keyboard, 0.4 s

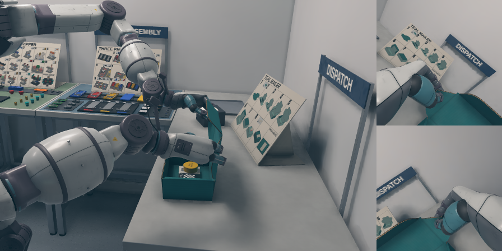R 93 410 878, 53 46 71, 80 0 -60, 0, tips 21 46 152, 29 63 154, 6 65 154. L 98 412 1184, 55 32 -77, -81 1 -58, 0, tips 21 -49 152, 29 -66 154, 5 -67 155. Base. Camera 1447, 1 36 93, 100 -4 0

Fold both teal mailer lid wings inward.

R> a14 r1 w11 e12 L> a15 s11 k5 q12 l5
